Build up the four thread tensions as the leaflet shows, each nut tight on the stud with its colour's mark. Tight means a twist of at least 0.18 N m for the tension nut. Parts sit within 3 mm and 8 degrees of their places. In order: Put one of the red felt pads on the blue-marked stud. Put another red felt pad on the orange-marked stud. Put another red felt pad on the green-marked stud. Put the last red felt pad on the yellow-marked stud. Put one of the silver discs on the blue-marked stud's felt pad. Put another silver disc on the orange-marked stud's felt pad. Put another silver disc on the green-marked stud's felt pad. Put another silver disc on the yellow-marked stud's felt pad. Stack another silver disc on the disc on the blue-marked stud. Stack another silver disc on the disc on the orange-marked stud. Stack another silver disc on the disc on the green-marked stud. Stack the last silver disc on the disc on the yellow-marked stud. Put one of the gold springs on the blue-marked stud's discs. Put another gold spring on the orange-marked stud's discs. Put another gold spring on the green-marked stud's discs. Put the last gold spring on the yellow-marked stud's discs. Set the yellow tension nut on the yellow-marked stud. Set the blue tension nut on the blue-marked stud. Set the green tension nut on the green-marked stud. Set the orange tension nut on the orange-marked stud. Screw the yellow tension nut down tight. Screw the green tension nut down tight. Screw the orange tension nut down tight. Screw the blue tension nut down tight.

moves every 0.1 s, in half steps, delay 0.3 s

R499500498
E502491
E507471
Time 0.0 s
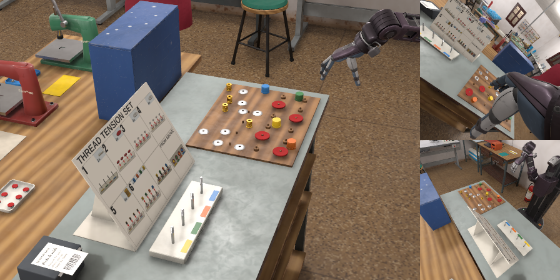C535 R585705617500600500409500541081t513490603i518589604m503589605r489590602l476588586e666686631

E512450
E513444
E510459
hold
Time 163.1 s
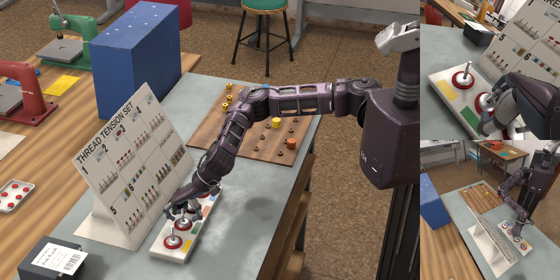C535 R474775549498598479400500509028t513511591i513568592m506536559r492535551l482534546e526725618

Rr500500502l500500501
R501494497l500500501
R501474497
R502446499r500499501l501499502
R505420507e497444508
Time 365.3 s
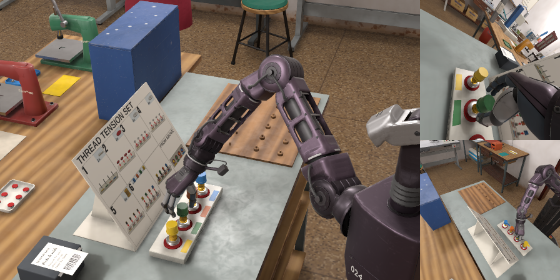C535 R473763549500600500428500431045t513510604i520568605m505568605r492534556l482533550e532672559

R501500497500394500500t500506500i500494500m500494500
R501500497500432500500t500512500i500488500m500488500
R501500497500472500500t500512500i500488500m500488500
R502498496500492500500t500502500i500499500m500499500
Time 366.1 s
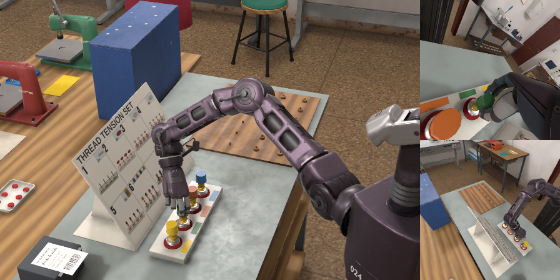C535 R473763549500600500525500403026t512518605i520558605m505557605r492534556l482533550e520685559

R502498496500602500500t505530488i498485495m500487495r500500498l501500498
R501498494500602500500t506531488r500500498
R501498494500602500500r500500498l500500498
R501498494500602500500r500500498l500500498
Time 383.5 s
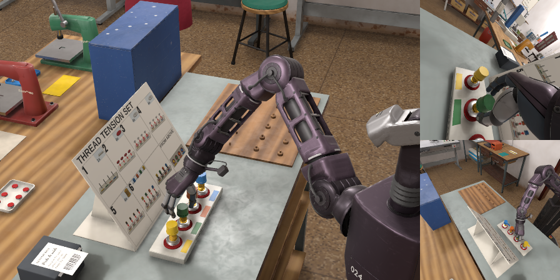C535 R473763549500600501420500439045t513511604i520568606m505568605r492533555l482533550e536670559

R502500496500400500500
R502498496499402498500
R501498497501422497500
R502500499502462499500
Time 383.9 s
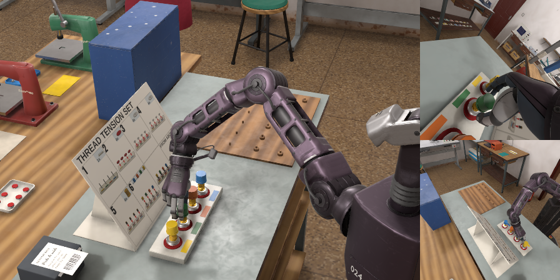C535 R473763549499600500482500402045t513511604i520568606m505568605r492533555l482533550e527679561

hold
hold
Rt500512500i500488500m500488500
hold
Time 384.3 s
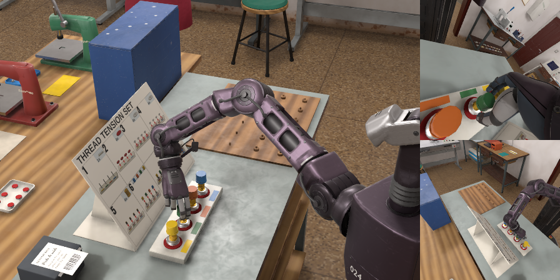C535 R473764549500600501527501404045t513511604i520568606m505568605r492533555l482533550e520686560

Rt500511500i500488500m500488500
Rt499500500m500495500
Rt500505499i499496499m500498499
Rt501518495i498491497m499493497r500501498l500500498
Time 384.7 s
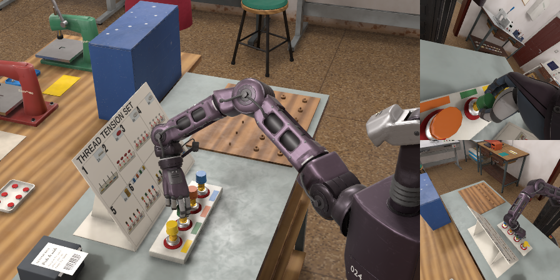C535 R473763549500600501526501403026t513519605i520558606m505558605r492533555l482533550e520686560

Rt503530489i498486495m499488494r500500497
Rt503531487i498485494m499486493l500500498
R500498496500522500500t503532487i498482494m500484493r500500498l500500498
R500498496500560500500t503531487r500500498
R500498496500590500500m500485494r500500498l501500498
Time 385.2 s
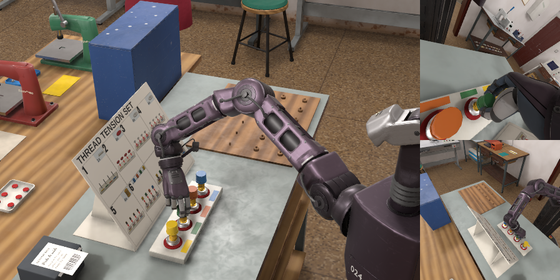C535 R473763549500600501526501403022t513521604i520556606m504556605r492534553l482533548e520686560

R501498497500600500500t504530487i496485494r500500498
R501498497500600500500t505528489i496487495m499487495r500500498l500501498
R498498497501600502500t505525491i496488496m500489496r500501498l500500498
R499498498501600502500t505524492i497489496l500500498
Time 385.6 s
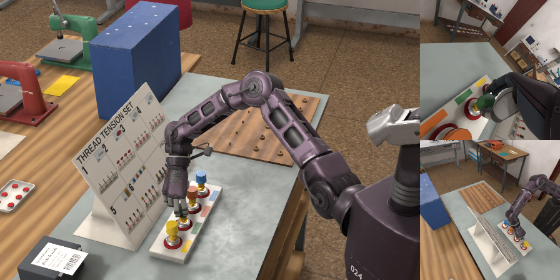C535 R473763549500600500479500402021t511521604i522554605m505555605r492533551l483533546e525681561

R499498498500600500500t505523492m500491496l500501499
R499498498500600500500t504522493r499501499
R501498497501600502500i498489497m500491497
R500498496501600502500t504524492i498488496m501490496l500501499
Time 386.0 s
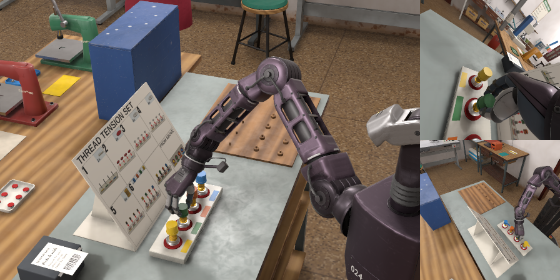C535 R473763549500600500418500442021t512521604i521554605m505555605r492534548l482533544e534672560

R500500496500598500500t505525491i497487496r500501499
R500500496500598500500e474518500
R500498496502600499500
R498500497502600499500
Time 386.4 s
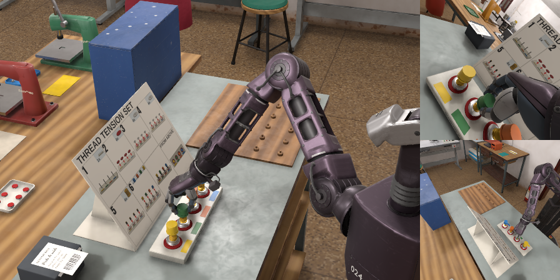C535 R473764549500600500401500513021t512521604i521555606m505556605r491535548l482535543e540670561

R498500497500600500500
R500498496501578502500e449522487
R500500496500536500500t505523492m499488495r500501500
R500500496500510500500
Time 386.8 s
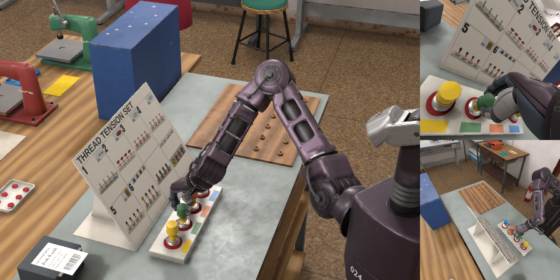C535 R473764549500600500436500577021t512522604i521555606m505556605r492536547l482535542e533674561

hold
hold
Rt503512497i499493498m500494498
Rt499500500i501500500m501500500
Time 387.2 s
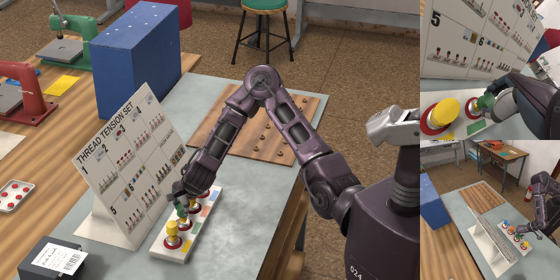C535 R473764549500600500458500591021t511522604i521555606m505556605r492536547l482535542e526677559

Rt500498500i500502500m500502500
Rt500496500i499504500m500504500
Rt501490500i499511500m500510500r500500501l500499501
Rt501490500i499513499m500513499r500498505l500498504
Rt501493500i499508499m501508499r500499503l500499503
Rt501498500i499502499m501502500r500498505l501498503
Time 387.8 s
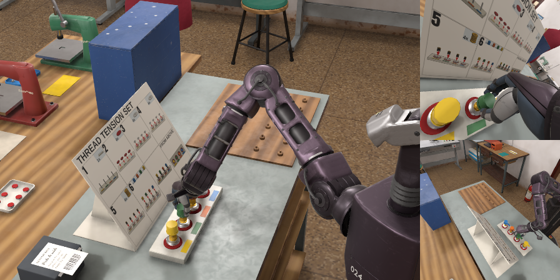C535 R473764549500600500457500590027t511519604i521558606m505559605r492536547l482535542e526677559

Ri500499500r500499504l501499504
Rr500499504
Rm500499500
hold
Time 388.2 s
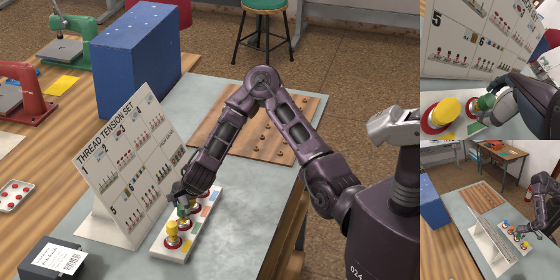C535 R473764549500600500457500590047t512510604i520569605m505570605r492535551l482533546e526677559

Rl500500501
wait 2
R500498500500458500500
R500498500500416500500
R503496498500398500500
R503498498500396500500e551474505
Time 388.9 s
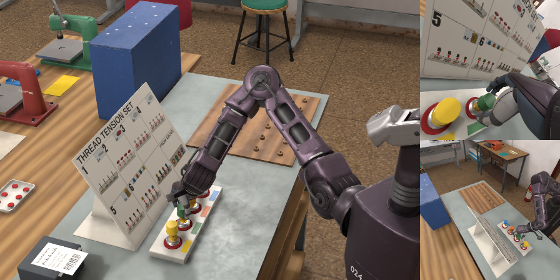C535 R473764549500600500457500590045t513511604i520568605m506568605r492534555l482532550e526677559

R502498499500396500500
R499498498500396500500
R499498498498396501500
R502498499498398501500
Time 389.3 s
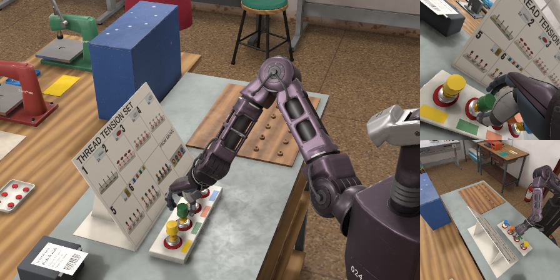C535 R473764549500600500410500544045t513511604i520568605m506568605r492534555l482532550e536672561

R502498499500398500500
R501500497500396500500e464526504
R501500497500396500500
R502500499500398500500
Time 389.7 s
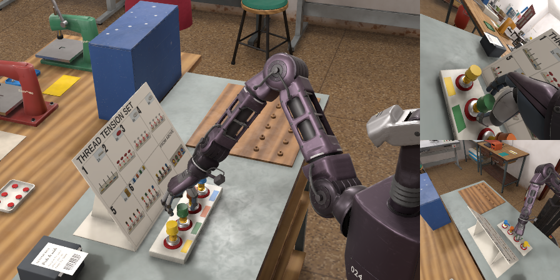C535 R473763549500600500408500461045t513511604i520568605m506568605r492534555l482532550e536670559

R501500497499398498500
R501500497499406498500
R502500499499440498500
hold
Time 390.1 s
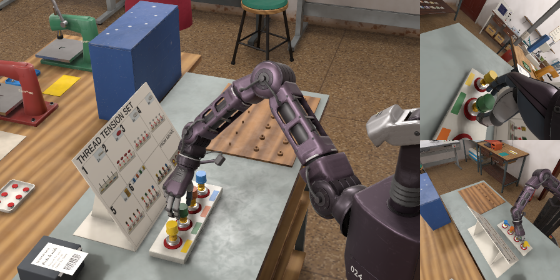C535 R473763549499600500453500412045t513511604i520568605m506568605r492534555l482532550e530676560

hold
Rt500506500i500494500m500494500
Rt500512500i500488500m500488500
Rt500512500i500488500m500488500
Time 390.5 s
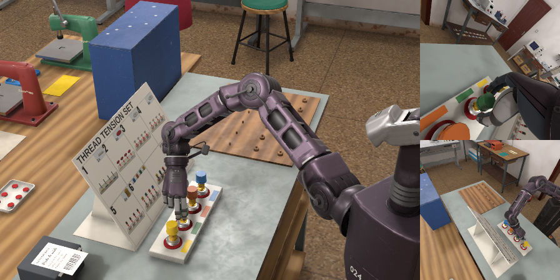C535 R473764549500600500497500400045t513511604i520568605m506568605r492534555l482532550e524682561

Ri500495500m500495500
Rt501506499i499498499m500498499l500500499
Rt502517494i499493497m499492496r500500498l500500498
Rt503528489i498487496m499487494
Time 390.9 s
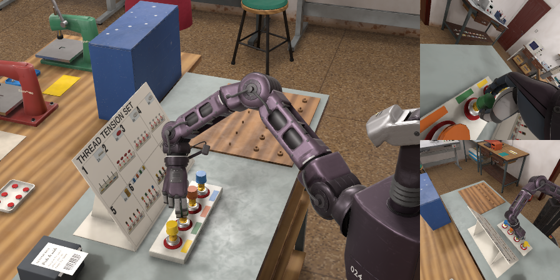C535 R473763549500600500496500400026t513519604i520558605m506558605r492534555l482532550e524682561

Rt503528488i498486496m499487494r500500497l501500498
R500498496501506502500t503529488i498485495m500485494l501501498
R500498496501542502500i498484495r500500498
R500498496500580500500t502529488r500500498l500500498
R500498496500600500500i498486496r500500498l500500498
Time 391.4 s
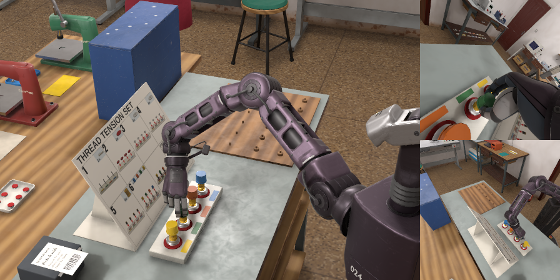C535 R473764549500600500496500400022t513522604i520557605m505557604r492534553l482533548e524682561

R498498497500606500500t506530488r500500498
R496498498500606500500t509530487r500500498l500500498
R497498499502598499500
R498498501502562499500t513529488i497490496r500501498l500501499
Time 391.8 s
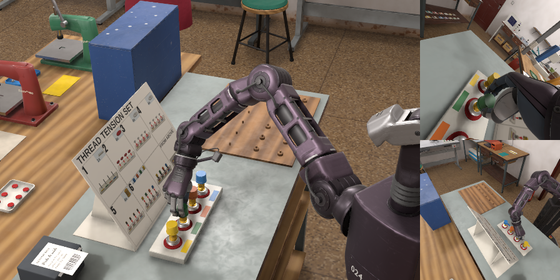C535 R473764549500600500442500419021t507522604i521554605m506556605r492534550l482533545e533673560

R498498501503524501500t515527489
Rt517526490m498486494
Rm498487495r499501499l500501499
R499498498500500500500t513520494i497491497m498490496
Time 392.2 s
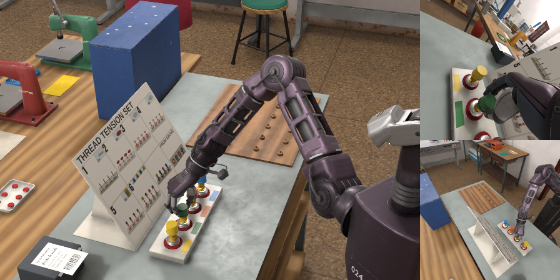C535 R473764548501600500408500461019t504523603i522554605m507557605r492534548l482533544e537670559

Rt504507499i499497499m500497499r501500500l500499500
Rt499499500i500501500m501501500r501499501l500499501
R501498497t499497500i500503500m501504500
Rt500496499i500505500m501505500
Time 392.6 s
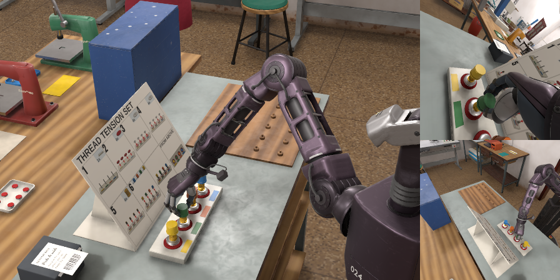C535 R473764549500600500407500462020t506523603i522555605m505556605r491535547l482535543e538670560

Rt504487500i500513500m500512500r499500503l500500502
Rt506490501i499510501m499508501r499499503l500499503
Rt506494501m499505500r499500505
Rr500500504l501499504
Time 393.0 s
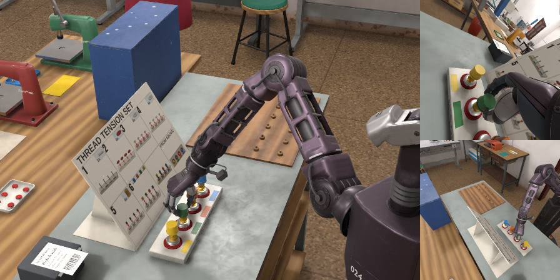C535 R473763549500600500407500463027t505520603i522558605m506560605r492534548l482534544e538670560

Ri499500500
Rt501500500r500500502l500500502
Rl500500501
Rr500500501
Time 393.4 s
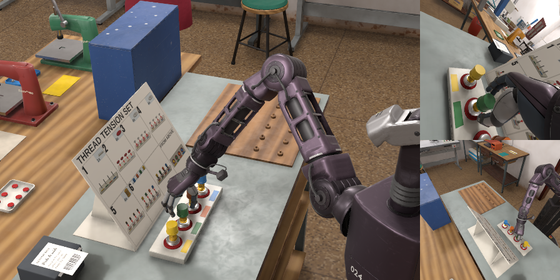C535 R473763549500600500407500463045t511510604i521568606m506568605r491534553l482533547e538669559

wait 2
R500498496500464500500
R500498496500428500500
R499500498500414500500
R500502500500418500500
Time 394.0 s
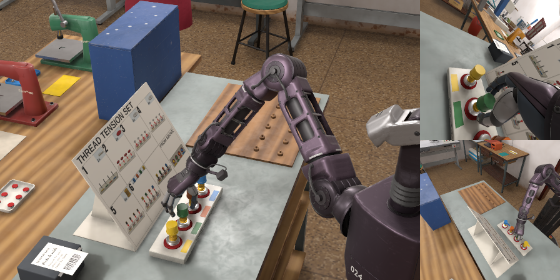C535 R473763549500600500408500460045t512510604i520568606m506568605r492534555l482532550e538669559

R502500499500448500500
hold
R502498496
Rt501507501i500494500m500494501
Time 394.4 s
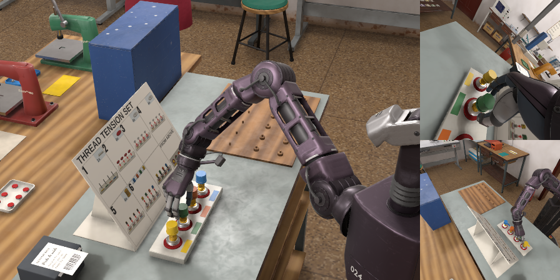C535 R473764549500600500446500416045t512510604i520568606m506568605r492534555l482532550e532674560

Rt501513501i500488500m500488501
Ri500488500m500488500
Rt500503499i500498499m500498499
Rt500508498i499497499m499497498r500500499
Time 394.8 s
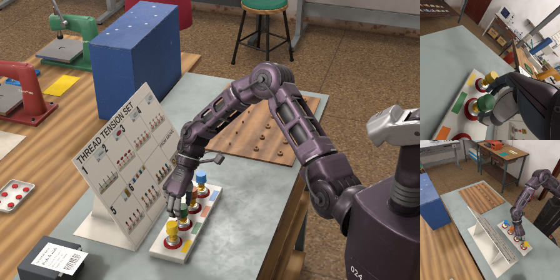C535 R473763549500600500448500414038t512514605i520565606m506565606r492534555l482532550e531675560

Rt502520493i499491497m499491496r500500498l500501498
Rt503531488i498485496m499486495r500500497l501500498
Rt503530488m500487495l501501498
R500498496500504500500t503531487i498485495m500485494r500500498l501501498
R498498497500534500500r500500498l500500498
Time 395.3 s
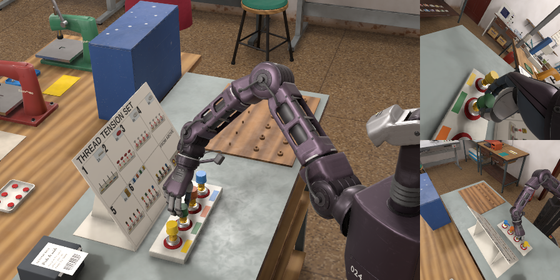C535 R473763549500600500448500415023t513521604i520557605m505557604r492534554l482533549e531675560

R498498497500566500500r500500498l500500498
R499498498500584500500r500500498l500500498
R497498499500586500500
R497498499502586499500t511530488i497488496r500500498l500501498
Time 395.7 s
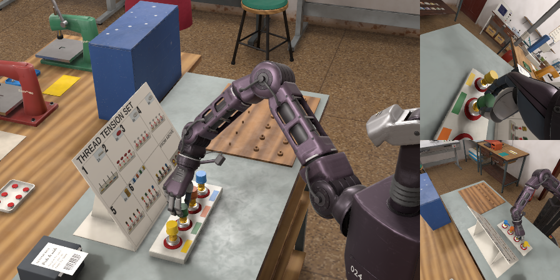C535 R473763549500600500440500420022t512521604i520555605m506556604r492534551l483534546e532674560

R497498502502588499500t515529489i497490497r500501498
R498498504503590501500t518527490i498492497m498486494e514502507
R501498502501582502500t520525491m498488495l500501499
R503498498500552500500t521523492m499490496r500501499
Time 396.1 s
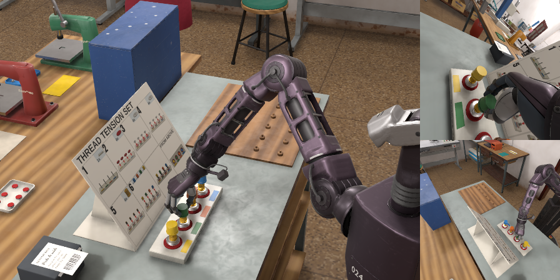C535 R473764548500600499405500467019t502523603i521552604m506556605r492534549l482534544e538670560

Rt520519493i497489496m500494498
Rt518516494i496487496m500497499
Rt517515495r499501500
R500498486500504500500t517514495i497487496m500498499
